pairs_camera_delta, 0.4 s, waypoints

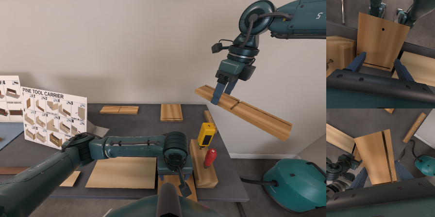R 198 -40 392, -9 78 61, 76 -35 55, 75. L 41 262 444, 3 78 63, -100 3 2, 80. Base. Head 2 39. Camera 556, 0 -78 -63

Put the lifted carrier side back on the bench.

R: position x=-71 y=+12 z=+9 rotation rx=-5.6 ry=+9.5 rz=+26.2 grip=-10 | L: position x=-115 y=-105 z=-44 rotation rx=-0.8 ry=+12.4 rz=-13.0 grip=-35 | base forward=+0 left=+0 turn_left=+0.0
